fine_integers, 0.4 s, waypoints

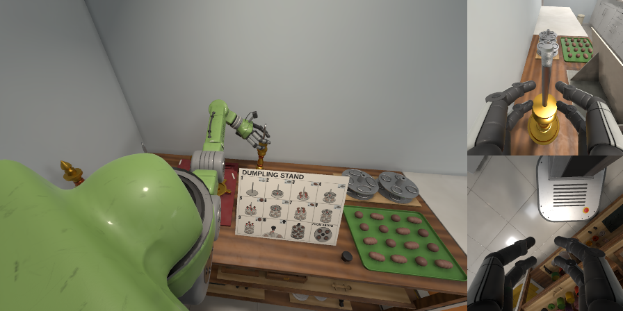R 192 -176 742, 0 0 -100, 0 100 0, 29, tips 18 -23 147, 18 23 146, -18 23 146, -18 -23 147. L 633 491 1071, 58 -58 -57, -71 -70 0, 30, tips 19 23 146, 18 -23 147, -18 -25 147, -18 25 147. Base. Head 50 42. Camera 86 67 1592, 48 57 -67, 77 -64 0
19189,-17574,74207,-2,-31405,6,2944,1843,-2281,14659,1842,2264,14630,-1842,2264,14630,-1842,-2259,14659,63252,49088,107051,23167,-9640,12048,2981,1852,2310,14648,1842,-2271,14679,-1842,-2548,14687,-1842,2516,14682,0,0,0,8711,7331

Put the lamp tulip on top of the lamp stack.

19193,-17582,74200,-2,-31415,-16,2940,1843,-2299,14663,1842,2279,14630,-1842,2279,14630,-1842,-2274,14654,63246,49054,106120,23186,-9634,12054,3018,1851,2322,14701,1842,-2347,14710,-1842,1253,12988,-1842,-1183,13084,10,-4,4,8711,7331
